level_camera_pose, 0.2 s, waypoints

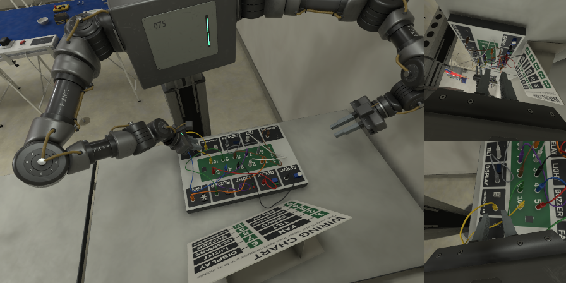R -109 726 491, 54 79 27, 44 1 -90, 27. L 373 603 445, -76 64 -9, 11 0 -99, 22. Base. Camera 831, -5 82 57, 100 6 0
R473682373554579527544501410027 L593651361424564491511500401022 B500500500

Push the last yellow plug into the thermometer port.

R467671366542588523546500411027 L594651361424564491511500401022
